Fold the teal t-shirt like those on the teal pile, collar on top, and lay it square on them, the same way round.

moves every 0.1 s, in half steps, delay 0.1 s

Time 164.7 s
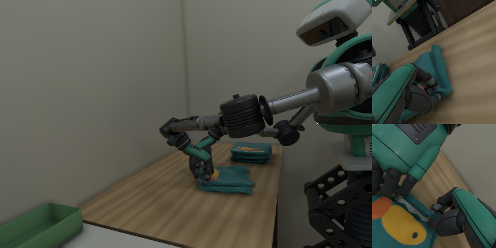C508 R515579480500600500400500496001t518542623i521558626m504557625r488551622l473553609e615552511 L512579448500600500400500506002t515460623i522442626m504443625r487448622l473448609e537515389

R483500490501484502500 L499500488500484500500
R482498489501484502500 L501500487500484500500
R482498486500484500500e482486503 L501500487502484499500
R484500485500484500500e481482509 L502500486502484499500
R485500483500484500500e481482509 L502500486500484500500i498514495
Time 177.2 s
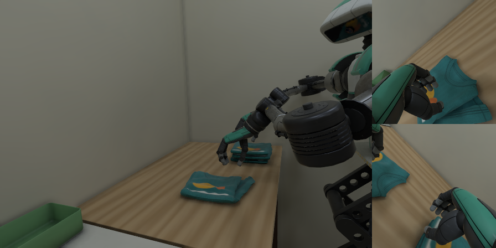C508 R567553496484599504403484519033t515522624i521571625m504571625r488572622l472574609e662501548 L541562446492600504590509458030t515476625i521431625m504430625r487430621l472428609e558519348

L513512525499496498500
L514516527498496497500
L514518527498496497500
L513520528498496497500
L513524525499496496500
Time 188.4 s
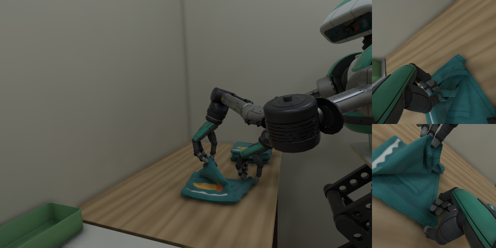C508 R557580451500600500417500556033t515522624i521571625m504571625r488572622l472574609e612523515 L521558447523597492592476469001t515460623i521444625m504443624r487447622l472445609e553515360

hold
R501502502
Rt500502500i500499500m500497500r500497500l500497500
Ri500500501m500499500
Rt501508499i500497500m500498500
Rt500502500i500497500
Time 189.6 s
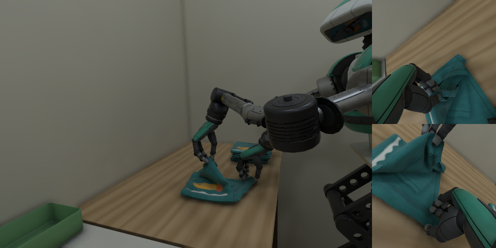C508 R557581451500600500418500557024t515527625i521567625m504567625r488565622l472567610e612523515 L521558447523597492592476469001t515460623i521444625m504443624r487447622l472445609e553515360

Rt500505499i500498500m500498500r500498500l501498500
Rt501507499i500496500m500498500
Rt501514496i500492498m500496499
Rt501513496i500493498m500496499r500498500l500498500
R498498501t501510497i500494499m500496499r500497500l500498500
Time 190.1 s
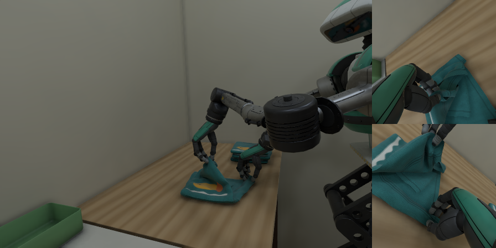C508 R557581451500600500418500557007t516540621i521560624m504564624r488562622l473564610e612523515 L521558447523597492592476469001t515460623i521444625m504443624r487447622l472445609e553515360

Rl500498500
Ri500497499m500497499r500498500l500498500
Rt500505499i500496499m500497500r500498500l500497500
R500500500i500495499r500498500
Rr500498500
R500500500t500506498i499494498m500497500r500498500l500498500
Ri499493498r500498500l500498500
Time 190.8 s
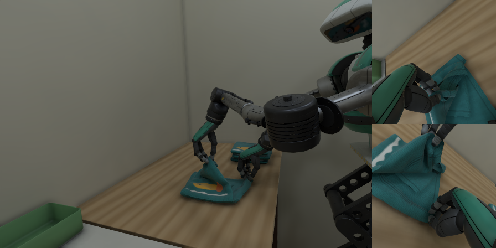C508 R557581451500600500418500557000t516545621i521558624m504558624r488557622l473559610e612523515 L521558447523597492592476469001t515460623i521444625m504443624r487447622l472445609e553515360

Rr500498500l500498500
Rt501507497m500498499r500498500l500498500
Ri500493498
R498498501m500498499
R496496501502498503500
R494494502504498505500
R492492503504498505500i499492497r500499500
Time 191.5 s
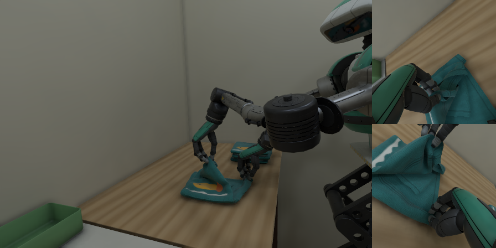C508 R556580452498600501417498556000t516545621i521558625m504556624r488555622l472556610e612523515 L521558447523597492592476469001t515460623i521444625m504443624r487447622l472445609e553515360

R491490504505498506500t501508497
R491490504503498508500
R491490504503498508500
R489492505506498508500l500499500
R486492505507496510500
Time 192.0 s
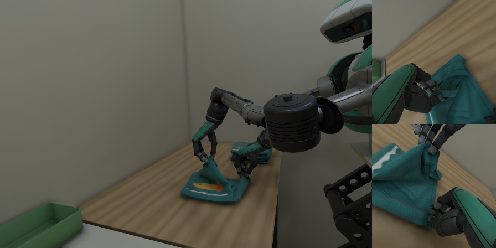C508 R553578453492600505416490554000t516545621i521558625m504556624r488554622l472556610e611521515 L521558447523597492592476469001t515460623i521444625m504443624r487447622l472445609e553515360

R485492506507496510500
R484494509504496509500
R483498507504494509500
R483500507504494509500
R481500509506494508500
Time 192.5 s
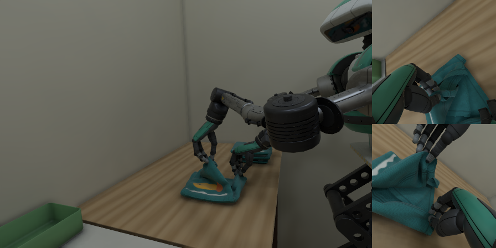C508 R548577455483598510415480549000t516545621i521558625m504556624r488554622l472555610e611520516 L521558447523597492592476469001t515460623i521444625m504443624r487447622l472445609e553515360

R480500510507494510500e497490502
R481502509505494511500e497492502
R483506507505494511500e498496501 L500498500
R483506507504496509500
R483506507504496509500
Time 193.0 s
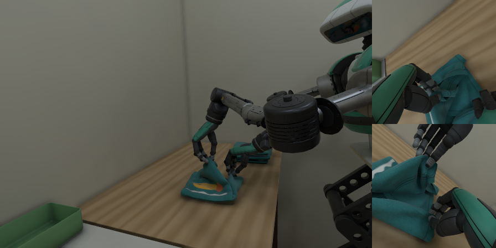C508 R542578458474595514415470543000t516545621i521558625m504556624r488554622l472555610e611518516 L521558447523597492592476469001t515460623i521444625m504443624r487447622l472445609e553515360

R485508506504494509500
R485508506504494509500
R486506505503496508500
R486506505503498508500
R488506504503496508500
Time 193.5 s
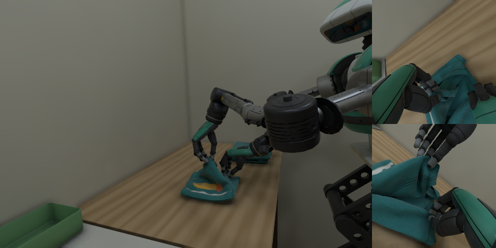C508 R538580459466593516416462539000t516545621i521558625m504556624r488554622l472555610e611519516 L521558447523597492592476469001t515460623i521444625m504443624r487447622l472445609e553515360

R491506504502496506500
R491504504502498506500
R492504503501498504500
R496502501501498502500
hold
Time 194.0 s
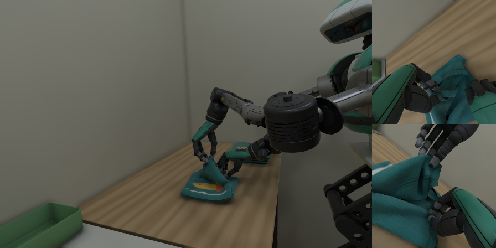C508 R535581460461591517417458536000t516545621i521558625m504556624r488554622l472555610e611520516 L521558447523597492592476469001t515460623i521444625m504443624r487447622l472445609e553515360

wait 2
R498498501t501506498i500493498l500501500
R497496502t500499500i500497499m500501500r500504500l500504500
R495496504t499489502i500503500m500505501r500508500l499508500
R494496502t499488503l500506500
R492496503t499483503i500509501m500508502r500509500l500509500
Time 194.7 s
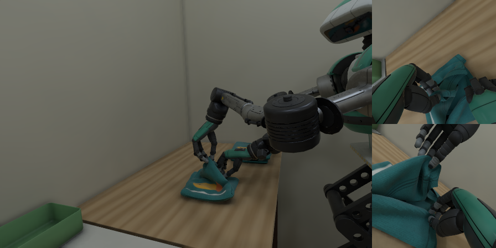C508 R535580461462591517417458536003t515540622i521559625m504559624r488559622l472561610e611520516 L521558447523597492592476469001t515460623i521444625m504443624r487447622l472445609e553515360

R492496503t500492502i500504501m500503501r500504500l501504500
R494494505t500493500i500505500m500505500r500505500l500506500
R496490505t500498500i500501500m500501500r500501500l500501500
R499490506500498500500t500496500i500502500m500503500r500503500l500503500 L500498500499502498500
R503490508t500498500i500502500m500502500e503486510 L500498500499506498500
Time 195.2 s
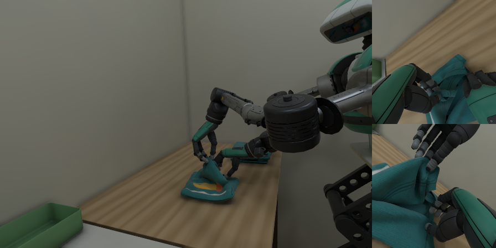C508 R533579462461591517417458536022t515528624i521566625m504565625r488566622l472568610e611518517 L521558447523597492592476469001t515460623i521444625m504443624r487447622l472445609e553515360

R505488511499498498500m500502500r500502500 L499498498500508500500
R505486511498496497500t500499500i500502500m500502500r500502500l500502500 L499498496500508500500
R507488510498494497500i500501500 L500496497500510500500
R506486515500494497500 L499496498500510500500
R505486516499490496500 L499496498500512500500
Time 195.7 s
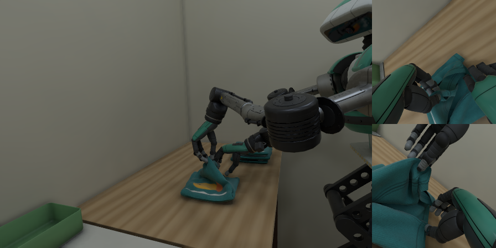C508 R534576465463592514414460533027t515526624i521568625m504568625r488569622l472571610e614515522 L520557446522597490589476462001t515460623i521444625m504443624r487447622l472445609e553515359

R501486522500486493500t500499500i500501500m500501500 L499496496500512500500
R498488524499482491500 L499496496500512500500
R494490526497478490500 L499496498500512500500
R493492527497476490500e525468531 L499496498500510500500
R488492528497476490500r500501500l500501500e522466526 L499496498500510500500
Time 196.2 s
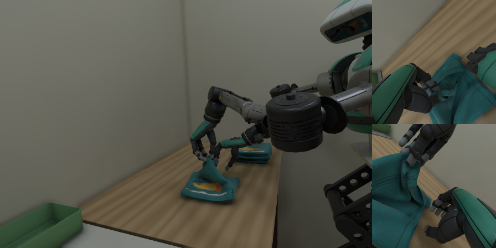C508 R534573471468594508407467519029t515525624i521569625m504569625r488569622l472571610e620508530 L520556445521597488584475452001t515460623i521444625m504443624r487447622l472445609e554514358

R486494528499476488500 L498496497500510500500
R484496526499476488500 L498496497500508500500
R482498526497478490500 L500498497500506500500
R479498522499480488500 L500498497500506500500
R477498519501482487500
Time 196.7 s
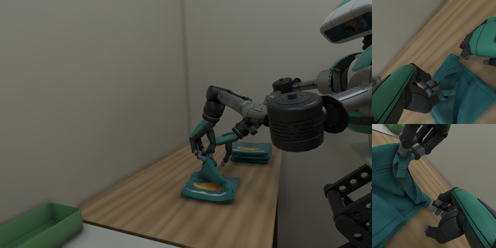C508 R530572478477597500403477498029t515525624i521569625m504569625r488570622l472572610e623501533 L519556445520597486580475446001t516460623i521444625m504443624r487447622l472445609e554514357

R475500513502484489500 L500498500
R474502509502484489500
R475502506502484489500e474468477
R474502504502486489500
R475502503501488492500
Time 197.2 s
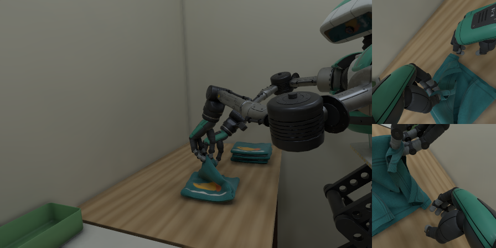C508 R523573481488599499402488482029t515525624i521569625m504569625r488570622l472572610e617493528 L519555445520597486580476445001t516460623i521444625m504443624r487447622l472445609e554514357

R476504500501488492500
R477502502501490492500
R477502499501490492500e478496476
R482502499503490493500e480500480
R483502497501492494500e485508483
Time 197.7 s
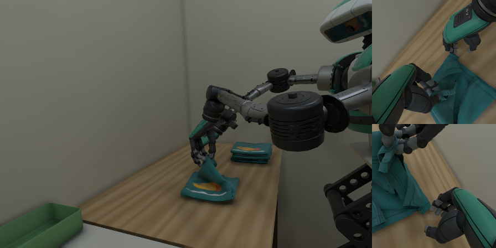C508 R517574481497600500404497472029t515525624i521569625m504569625r488570622l472572610e611492522 L519556445520597486580475445001t516460623i521444625m504443624r487447622l472445609e554514357

R486500498501494494500
R493502500500496497500
R498500501
hold
hold
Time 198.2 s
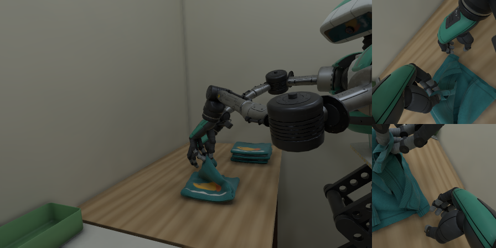C508 R515574481500600500405500468029t515525624i521569625m504569625r488570622l472572610e609494520 L519555445520597486580475445001t516460623i521444625m504443624r487447622l472445609e554514357

hold
R498502497500500503500
R494504492498500504500
R492508489496500505500
R491508487497500507500
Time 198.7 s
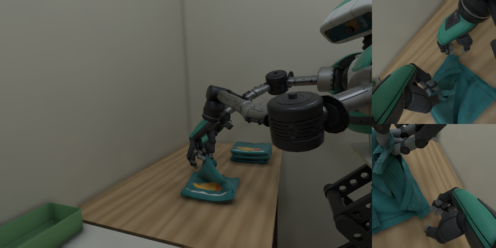C508 R514575479497600499405497468029t515525624i521569625m504569625r488570622l472572610e609495520 L519555445520597486580475445001t516460623i521444625m504443624r487447622l472445609e554514357

R490510490499500508500
R491512491499500508500
R494514492
R495514494500500503500
R496514495
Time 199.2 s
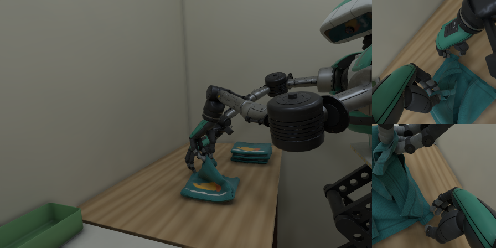C508 R511579477492600498406492468029t515525624i521569625m504569625r488570622l472572610e608497518 L519555445520597486580475445001t516460623i521444625m504443624r487447622l472445609e554514357

R498512497
R499510498
R500508500
R502506499
R502504499
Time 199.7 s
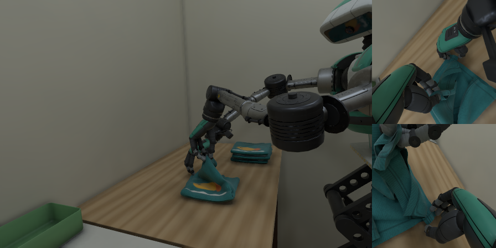C508 R511582476492600498406491468029t515525624i521569625m504569625r488570622l472572610e607499517 L519555445520597486580475445001t516460623i521444625m504443624r487447622l472445609e554514357

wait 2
Rt500502500i500498500m500498500r500498500l500498500
Rt501505499r500494500l500494500
Rt500502500m500498500r500498500l500498500
Rt500503500i500499500r500494500l500495500
Rt500507498i500496499m500498499
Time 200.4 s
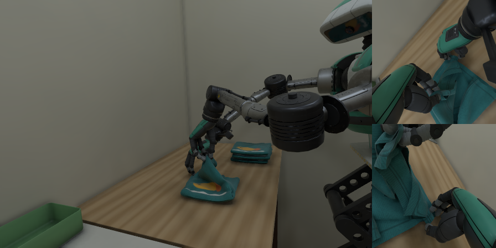C508 R511582476491600498406491468024t515528624i521567625m504567625r488566622l472568610e607499517 L519555445520597486580475445001t516460623i521444625m504443624r487447622l472445609e554514357

Rt500501500i500499500m500499500r500498500l500498500
Rt501506498i500496499m500497499r500498500l500497500
Rt501510497i500494498m500496499
Rt501514496i500492498m501495499r500498500
Rr500498500
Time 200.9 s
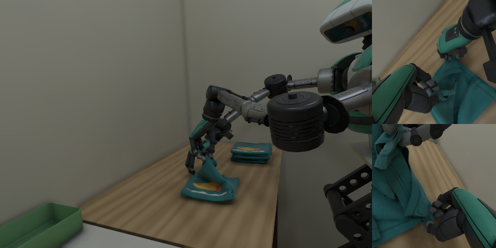C508 R511582476491600498406491468010t516537622i521562624m504563624r488562622l472563610e607499517 L519555445520597486580475445001t516460623i521444625m504443624r487447622l472445609e554514357

Ri499496500m500497500r500498500l501498500
Rt500503500i499497500r500497500
Rt500503500i500497500m500497500l500497500
Ri500496499r500497500l500497500
Rt500504499i500496499m500497499r500497500l500497500
Ri500496499r500497500l500497500
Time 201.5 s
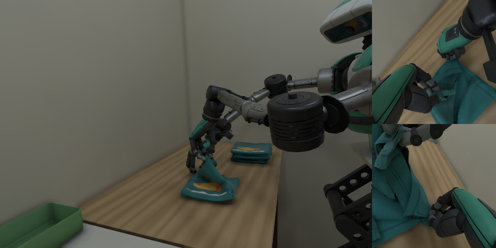C508 R511582476491600498406491468000t516546620i521556624m504557624r488557622l472558610e607499517 L519555445520597486580475445001t516460623i521444625m504443624r487447622l472445609e554514357

Rt501504499i500496499m500497500
Rm500498500r500498500
Rt501504499i500495499m500498500l500499500
Rt501505498r500498500l500498500
Ri500494498m500498500
R503498500498500501500
R504494499498502504500i499494498r500499500e502486503
R507492500498506504500t501505498l500499500
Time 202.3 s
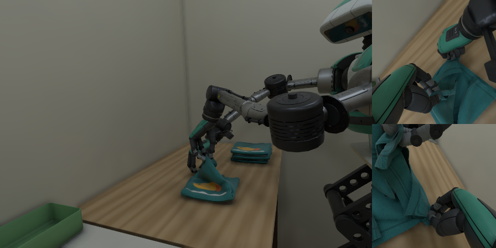C508 R511581476490599497406490469000t516547620i521555624m504554624r488553622l472555610e607498518 L519555445520597486580475445001t516460623i521444625m504443624r487447622l472445609e554514357

R510492497498506504500
R512496499499506506500t501506498m500499500r500499500
R512496496499508506500i500494498
R514498495497508507500i500493498e513508518
R500500500500500500500t499492504i500501501m500500501r500497500l500497500e500500500
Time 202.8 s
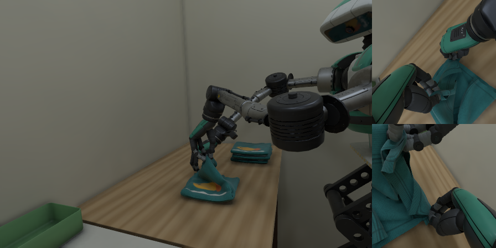C508 R514580475485599496404484476000t516547621i521555625m504554624r488552622l472554610e610498521 L519556445520597486580475445001t516460623i521444625m504443624r487447622l472445609e554514357

Rt499495504i500497501m500497501r500495500l500495500
hold
Rt500502501i500494500m500496500
Rt500505500i500493499m500495500
Ri500495499m500499500
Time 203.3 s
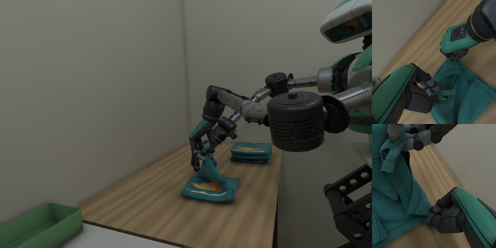C508 R513580476486599497404486474000t514542625i521552626m504550626r488547622l472549610e609497520 L519555445520597486580475445001t516460623i521444625m504443624r487447622l472445609e554514357

Rt501510497i499493498m500497499
Rt502519493i498489496m501494497
Rt503522492i498487495m501492497
hold
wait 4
R501496502502496499500
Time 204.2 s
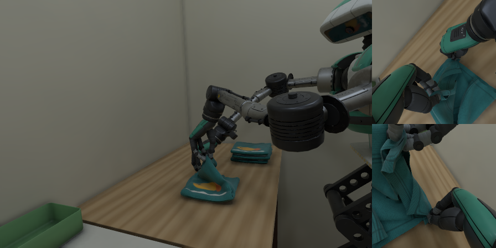C508 R513580476486599497404486474000t514544625i521551626m504548626r488547622l472549610e609497520 L519555445520597486580475445001t516460623i521444625m504443624r487447622l472445609e554514357

R502492506500494497500
R501488509500494497500t503514495i500491497m500497498r500502500l500502500
R503488510502492496500t502507497i500495498m500499498e502492503
R501486512501490494500t501495499i500505500m500507499r500508500l500507500
R502486513501488494500t501500500i499499500m500501500r500502500l500502500
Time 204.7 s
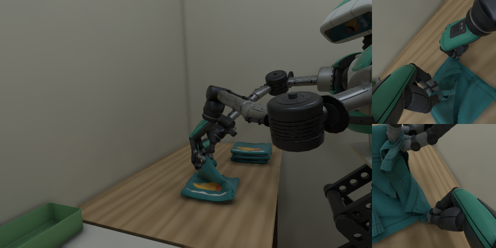C508 R514578478489599497406489468000t514543625i521550626m504549625r488549622l472551610e610495521 L519555445520597486580475445001t516460623i521444625m504443624r487447622l472445609e554514357

R503484515502486496500t501496499i500503499m500506500r500506500l500505500 L504502502
R505486514502482496500t501499500i500506501m500502501r500502500 L506504505500498500500
R505486516502478496500t501494499i500508500m500508500r500508500l501506499 L509504509
R506486518502476496500t501498500i500503500m500502500r500502500l500502500 L509504509500498500500
R507486517502474496500t501494500i500505500m500506500r500506500l500507500 L509504509
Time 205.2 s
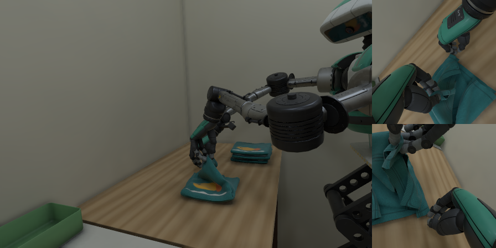C508 R515574482494600497412493453003t514538624i521557626m504557626r488557622l472558609e612499524 L521556446520597486581476446001t516460623i521444625m504443624r487447622l472445609e554514358

R509488516502474496500t500498500i500501500m500501500r500501500l500503500 L511504509501498502500
R509488519502476496500t500493500i500507500m500507500r500507500l500507500 L513506511
R507490517503476498500t500498500i500501500m500501500r500501500l500501500 L513506511500498500500
R508490514503478498500t500494500i500506500m500506500r500506500l500506500 L511506512500496500500
R508490514500480497500t500499500i500502500m500501500r500501500l500502500 L512506513
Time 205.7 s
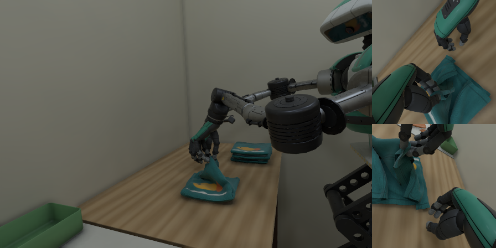C508 R517571487497600499425497434014t515532624i521561626m504562625r488562622l472564609e614503525 L524558449520597487582476448001t516460623i521444625m504443624r487447622l472445609e554516359

R506492515500482497500t500493500i500507500m500507500r500507500l500507500 L514508512501498502500
R507492513503482498500t500499500i500501500m500501500r500501500l500501500e494496495 L514508512501496502500
R507492510503484498500t500494500i500505500m500506500r500506500l500505500 L515508511
R504494509500488497500 L515510511500496500500
R504496505499494498500 L515512511
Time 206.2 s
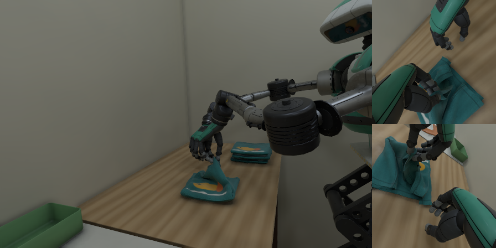C508 R519569490500600500437500422026t515526625i521567626m504568625r488568622l472570609e613504523 L527560452519597488584477450001t515460623i521444625m504443624r487447622l472445609e554517362

R501498502500498500500m500501500 L517512513500498500500
L518512511501496502500
L517512510
L517512510500498500500
L517512510500496500500
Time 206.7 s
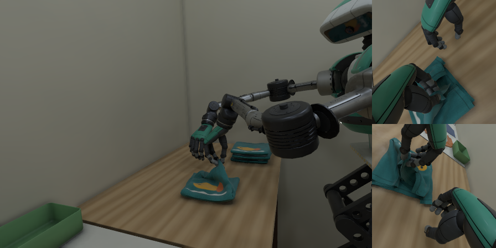C508 R519569490500600500438500421030t515524624i521569626m504570625r487571622l472572609e613504523 L532564455519598489585478452001t515460623i521444625m504443624r487447622l472445609e554520364

L517514510
L516516508501498502500
L516516505501496502500
L516514505
L515514504500498500500
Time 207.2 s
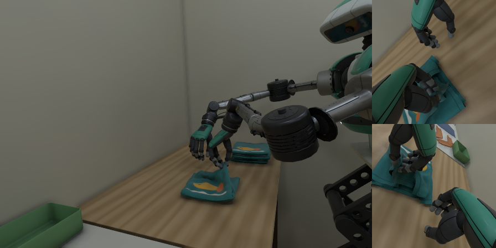C508 R519569490500600500438500421030t515524624i521569626m504570625r487571622l472572609e613504523 L536568457519598490587479455001t515460623i521444625m504443624r487447622l472445609e555522365

L515516504500496500500
L514516502501496502500
L514516502e502502499
L513516501501498502500
L511514502
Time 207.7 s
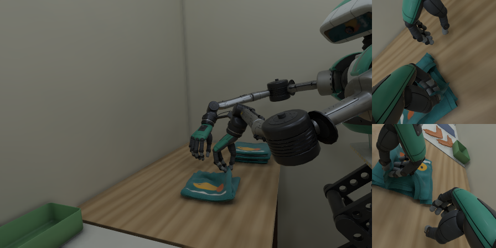C508 R519569491500600500438500421030t515524624i521569626m504570625r487571622l472572609e613504523 L540573458518598491588480457001t515460623i521444625m504443624r487447622l472445609e556524366

L513514501500498503500
L513514501
L510512500501498502500
L510512500
L509510499500498500500
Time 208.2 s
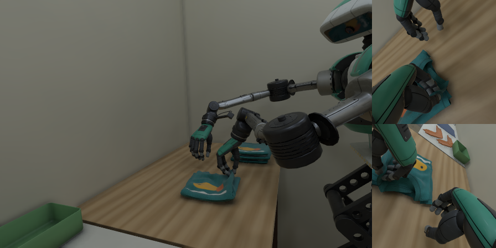C508 R519569490500600500438500421030t515524624i521569626m504570625r487571622l472572609e613504523 L543576458517598492589482459001t515460623i521444625m504443624r487447622l472445609e557526366

L507510500500498500500
L507510500501498502500
L507508500501498502500
L504504499
hold
